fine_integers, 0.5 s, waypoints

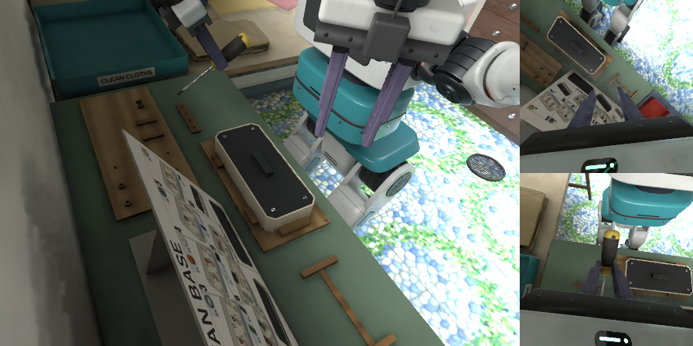R 335 -148 180, -48 5 -88, 10 100 1, 27. L 373 260 304, 0 -1 -100, -70 71 0, 50. Base. Camera 672 467 583, -42 -52 -74, -83 55 9
33507,-14778,17954,-1295,-26401,-402,2702,37273,25997,30415,11885,-29036,93,5006,0,0,0

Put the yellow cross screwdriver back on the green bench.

32772,-17466,16519,2743,-28181,402,25,37625,31066,27664,13525,-28304,-41,5006,-1,4,0
